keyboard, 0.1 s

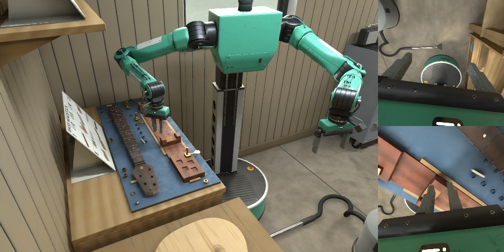R -161 706 1119, 0 100 -1, -94 0 33, 24. L 529 636 859, 0 100 0, -98 0 -20, 110. Base. Camera 833, -1 52 85, 100 2 0

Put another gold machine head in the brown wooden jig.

R> a13 w14
